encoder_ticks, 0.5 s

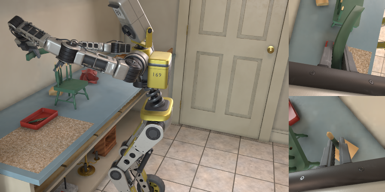R joints 75 39 -67 69 -80 59 144, 630 -153 161, 37 61 -70, 84 -54 -2, 10. L joints 112 27 -92 40 130 -104 106, 557 185 358, -7 -53 -85, -99 14 0, 18. Torso joints 379. Base. Camera -262 1565 798, 16 -90 -40, -98 -19 3
2897,2487,1281,2832,1139,2719,3689,10,3323,2354,999,2501,3524,867,3251,18,379,0,0,2048

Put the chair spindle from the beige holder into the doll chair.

2844,2660,1326,3000,1267,2682,3838,0,3321,2356,999,2506,3524,869,3252,0,380,0,0,2048
